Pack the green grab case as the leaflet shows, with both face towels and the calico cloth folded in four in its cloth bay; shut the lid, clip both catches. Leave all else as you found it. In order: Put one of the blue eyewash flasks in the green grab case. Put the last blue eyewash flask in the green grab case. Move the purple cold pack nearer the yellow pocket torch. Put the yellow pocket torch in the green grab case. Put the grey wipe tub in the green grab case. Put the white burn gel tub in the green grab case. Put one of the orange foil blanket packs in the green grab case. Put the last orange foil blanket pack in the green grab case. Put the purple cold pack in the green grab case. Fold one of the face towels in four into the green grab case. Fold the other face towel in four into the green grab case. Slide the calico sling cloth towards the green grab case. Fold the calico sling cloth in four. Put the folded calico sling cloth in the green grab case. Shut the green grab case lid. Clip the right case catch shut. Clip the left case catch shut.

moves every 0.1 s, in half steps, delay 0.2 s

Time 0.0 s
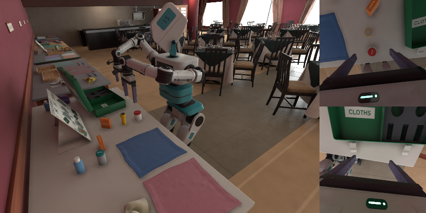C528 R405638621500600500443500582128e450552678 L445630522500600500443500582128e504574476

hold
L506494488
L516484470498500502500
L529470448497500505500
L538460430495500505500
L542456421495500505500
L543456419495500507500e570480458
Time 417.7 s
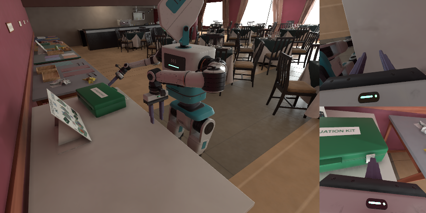C528 R366654652426562473466500594000e485593648 L492633454500600500418500443050e550557406

R498500498
R498500498
R498500498
hold
R498500498
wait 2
R519500504500496500500
R545498508500492498500
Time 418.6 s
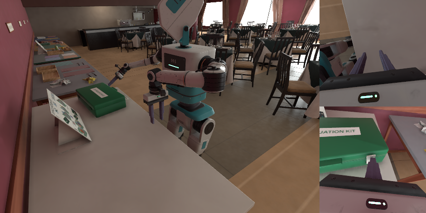C528 R365654651426562473466500594000e485593648 L492633454500600500418500443050e550557406

R574498508501488496500
R588498501503484495500
R589502476503482495500
R581508449502480498500
R574512436502480498500e560494503
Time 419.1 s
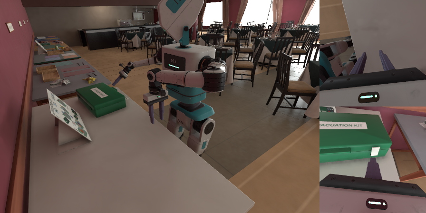C528 R379653652430564468458500591000e496593650 L492633454500600500418500443050e550557406

R571512431501480496500
R572512428501480496500
R572514428501480496500
R570514429501480496500e538468504
R570512429501480496500e525442511
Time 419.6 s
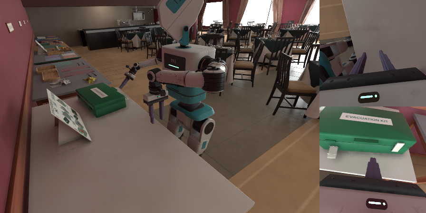C528 R400656635439567458443499582000e513591651 L492633454500600500418500443050e550557406

R570514429501480496500e513436511
R570518429502480498500e508442508
R566528430502484498500e509462504
R559534433500486498500e498478502
R543532447498490498500e492492502
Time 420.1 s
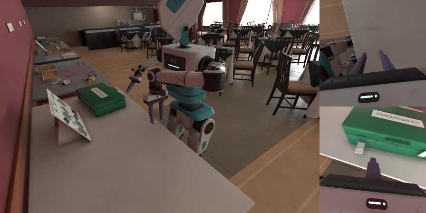C528 R419660616450570450429499570000e520578653 L492633454500600500418500443050e550557406

R527526465500494498500e496502501
R514514482500496500500e500504500
Re502502500
hold
hold
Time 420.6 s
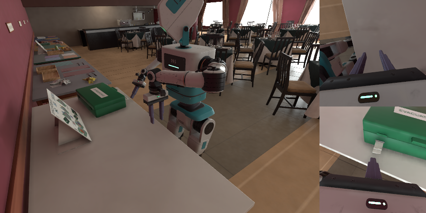C528 R430667603454570446424500564000e519575653 L492633454500600500418500443050e550558406

R493506497
R487512495
R482516492
R477514487502500498500
R476508485
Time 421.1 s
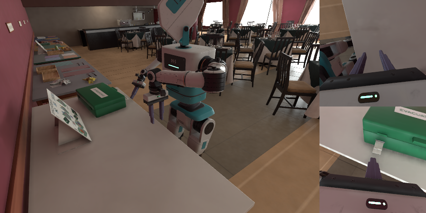C528 R428669603454570446423500564000e518576653 L492633454500600500418500443050e550557406

R480502484
R490490490
R497478497
R500472500
R500472498
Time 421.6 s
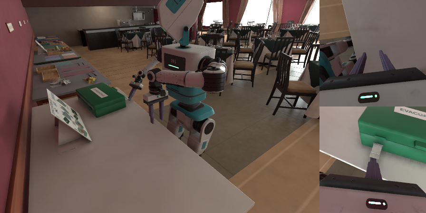C528 R423670599455571446423500564000e510576654 L492633454500600500418500443050e550557406

R498472498
R495472497
R493474495
R492474492
R490476490
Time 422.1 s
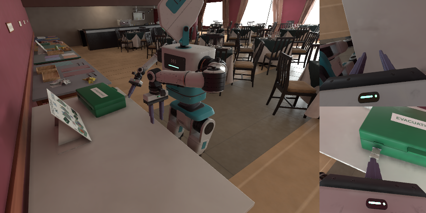C528 R423662599455571446423500564000e511570655 L492633454500600500418500443050e550557406

R487478489
R485482487
R483484487
R485488489
R490492492
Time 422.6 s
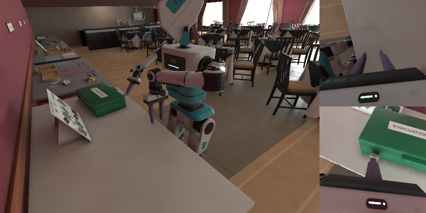C528 R420656597455571446423500564000e508566655 L492633454500600500418500443050e550557406

hold
R500500498
hold
hold
hold
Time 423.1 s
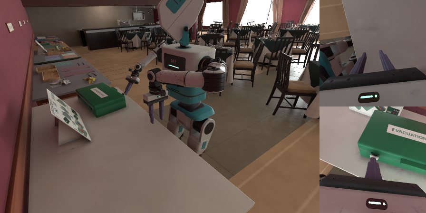C528 R418654595455571446423500564000e506564655 L492633454500600500418500443050e550557406

R498500498
R496498499
R495498497
R495498495498500502500
R495498495
R495498497
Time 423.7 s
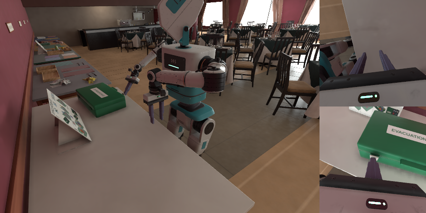C528 R417654594455571446423500564000e505564655 L492633454500600500418500443050e550557406

R495498497
R497500497
R497500497
R497500497
R497500497
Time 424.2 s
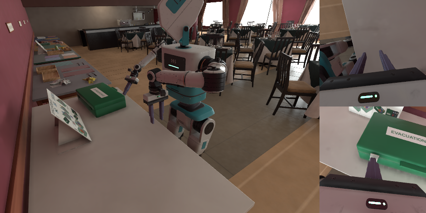C528 R415654593454570446423500564000e504565655 L492633454500600500418500443050e550557406

R496500499
R495500497
hold
R498500498
R498498498
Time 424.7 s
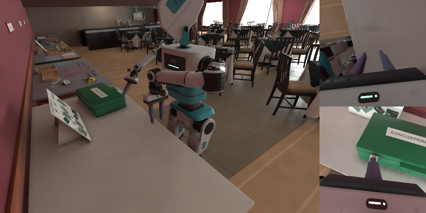C528 R415654592454570446423500564000e502565655 L492633454500600500418500443050e550557406

hold
hold
R508484510
R517468523502500500523
R527454531507502494500e534448494
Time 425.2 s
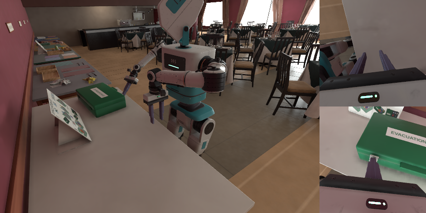C528 R415653592455571446423500564000e502564655 L492633454500600500418500443050e550557406

R528442533513504487540
R523438530518506482540
R520440526520506481540
R520442524520506481533
R518442525520506479540
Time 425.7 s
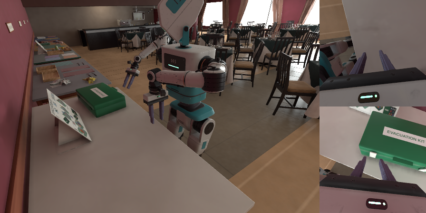C528 R421639601460581456426500567061e508548652 L492633454500600500418500443050e550557406

R520442524520506479531
R518442525520506481523
R515454519517504486500
R509468514512504489500
R504486507e502498500
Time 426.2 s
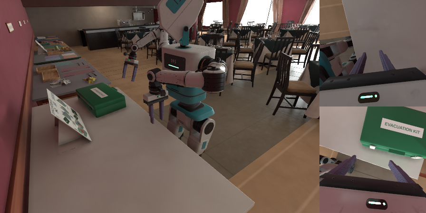C528 R426623607474593475430500571128e509529644 L492633454500600500418500443050e550557406

R501496504
R500500500
hold
hold
hold
L500500500500500500540
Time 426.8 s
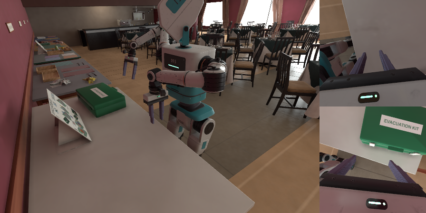C528 R427620609477595479431500572128e509527643 L492633454500600500418500443050e550557406

L500500500500500500540
L500500500500500500540
L500500500500500500540
L500500500500500500540
L500500500500500500540
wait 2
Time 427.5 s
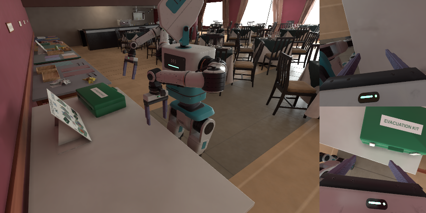C528 R427620609477595479431500572128e509527643 L492633454500600500418500443107e550557406

hold
hold
hold
hold
hold
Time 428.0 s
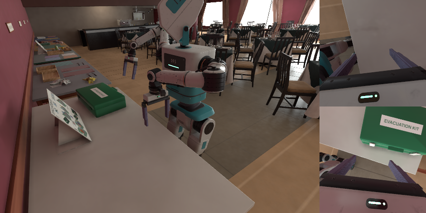C528 R427620609477595479431500572128e509527643 L492633454500600500418500443128e550557406

hold
hold
hold
hold
hold
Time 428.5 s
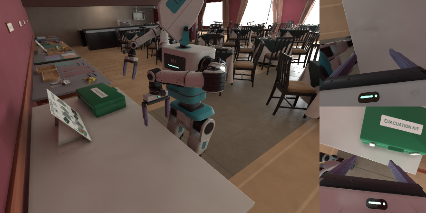C528 R427620609477595479431500572128e509527643 L492633454500600500418500443128e550557406

done
